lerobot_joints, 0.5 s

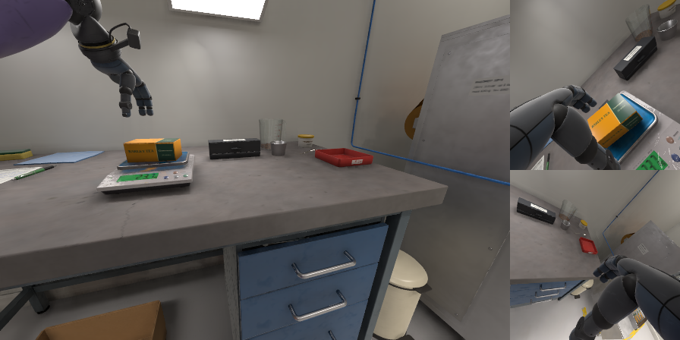R joints 125 11 -77 102 -98 103 -91, 445 11 319, 0 0 -100, 100 0 0, 83, tips 17 -11 104, 26 92 107, 7 92 107. L joints 51 70 -15 105 50 -98 49, 509 526 187, 2 1 -100, -79 -61 -2, 83, tips 17 11 104, 26 -92 107, 7 -92 107. Torso joints 280. Camera 247 47 191, 83 47 -32, 49 -87 0
{"right_j1.pos": 125.4, "right_j2.pos": 11.4, "right_j3.pos": -76.6, "right_j4.pos": 102.5, "right_j5.pos": -97.7, "right_j6.pos": 103.2, "right_j7.pos": -91.0, "right_grip.pos": 100, "right_thumb_x.pos": 16.7, "right_thumb_y.pos": -10.7, "right_thumb_z.pos": 104.2, "right_index_x.pos": 26.3, "right_index_y.pos": 91.7, "right_index_z.pos": 106.6, "right_middle_x.pos": 7.2, "right_middle_y.pos": 91.7, "right_middle_z.pos": 106.6, "left_j1.pos": 51.1, "left_j2.pos": 70.4, "left_j3.pos": -15.0, "left_j4.pos": 105.0, "left_j5.pos": 49.5, "left_j6.pos": -98.1, "left_j7.pos": 48.8, "left_grip.pos": 100, "left_thumb_x.pos": 16.7, "left_thumb_y.pos": 11.0, "left_thumb_z.pos": 103.8, "left_index_x.pos": 26.3, "left_index_y.pos": -92.0, "left_index_z.pos": 106.6, "left_middle_x.pos": 7.2, "left_middle_y.pos": -92.0, "left_middle_z.pos": 106.6, "t1.pos": 279.9}

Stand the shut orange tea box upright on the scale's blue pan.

{"right_j1.pos": 125.4, "right_j2.pos": 11.4, "right_j3.pos": -76.6, "right_j4.pos": 102.4, "right_j5.pos": -97.7, "right_j6.pos": 103.1, "right_j7.pos": -91.1, "right_grip.pos": 100, "right_thumb_x.pos": 16.7, "right_thumb_y.pos": -10.7, "right_thumb_z.pos": 104.3, "right_index_x.pos": 26.3, "right_index_y.pos": 91.7, "right_index_z.pos": 106.6, "right_middle_x.pos": 7.2, "right_middle_y.pos": 91.7, "right_middle_z.pos": 106.6, "left_j1.pos": 51.6, "left_j2.pos": 73.2, "left_j3.pos": -14.6, "left_j4.pos": 109.5, "left_j5.pos": 53.1, "left_j6.pos": -101.3, "left_j7.pos": 51.6, "left_grip.pos": 100, "left_thumb_x.pos": 16.6, "left_thumb_y.pos": 11.7, "left_thumb_z.pos": 103.7, "left_index_x.pos": 26.3, "left_index_y.pos": -92.2, "left_index_z.pos": 106.6, "left_middle_x.pos": 7.2, "left_middle_y.pos": -92.2, "left_middle_z.pos": 106.6, "t1.pos": 280.1}
